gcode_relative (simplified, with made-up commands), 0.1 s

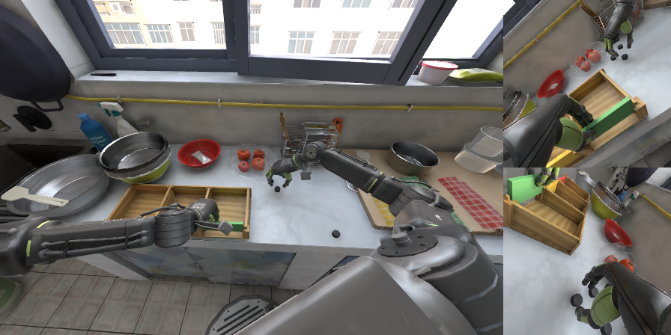R 468 -336 47, 0 1 -100, 68 73 0, 39, tips 15 20 124, 24 74 125, 6 74 125, -10 40 66, -22 39 60. L 386 -31 96, 0 -4 -100, -87 50 -2, 3, tips 16 -36 125, 24 -54 126, 6 -54 125, -10 -43 56, -22 -42 51. Base. Head -25 45. Camera 96 -37 614, 64 -30 -71, -42 -91 0

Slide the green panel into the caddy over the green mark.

T1 G91 G1 X0.0 Y0.0 Z0.0 A0.0 B0.0 C0.0 S39.2
T2 G91 G1 X-0.8 Y0.2 Z-4.9 A0.0 B0.0 C0.0 S0.0
T2 M100 (thumb) -1.0 1.0 0.0
T2 M100 (middle) 0.1 -2.1 1.1
